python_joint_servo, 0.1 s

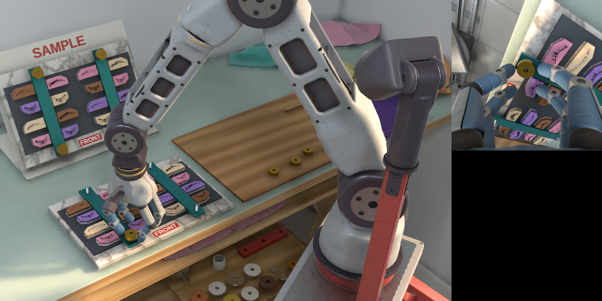R joints -20 27 122 -7 32 23, 720 137 48, 0 -7 -100, 100 5 0, 31, tips 19 -23 147, 18 23 147, -18 22 146, -18 -23 146. Torso joints 383. Base. Camera 94 1056 1051, 34 -73 -59, -89 -46 5
arm.servo_j([-0.346, 0.473, 2.137, -0.121, 0.556, 0.401])
arm.gripper.move(0.031)
arm.move_thumb(0.019, -0.023, 0.147)
arm.move_index(0.018, 0.023, 0.147)
arm.move_middle(-0.018, 0.022, 0.146)
arm.move_ring(-0.018, -0.023, 0.146)
torso.move(0.383)
base.move(0.000, 0.000, 0.000)

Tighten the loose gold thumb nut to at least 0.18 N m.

arm.servo_j([-0.348, 0.474, 2.138, -0.133, 0.520, -0.108])
arm.gripper.move(0.030)
arm.move_index(0.018, 0.024, 0.147)
arm.move_middle(-0.018, 0.023, 0.147)
arm.move_ring(-0.018, -0.022, 0.147)
